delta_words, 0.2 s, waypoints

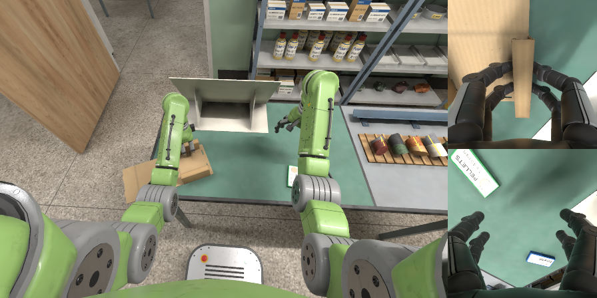R 272 622 442, 0 100 -1, -69 0 72, 110, tips 18 -63 147, 18 63 147, -18 63 147, -18 -63 147. L -162 711 449, -1 100 -1, -34 1 94, 17, tips 18 16 146, 18 -17 146, -18 -17 146, -18 17 146. Base. Head 4 58. Camera 1597, 0 85 53, 100 0 0

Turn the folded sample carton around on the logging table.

R right 40 down 10 away 40 cw 9 open 7t500497500i500504500m500503500r500497500 L right 18 cw 13 close 14t500493498i500512496m500511496r500489496 B500500500
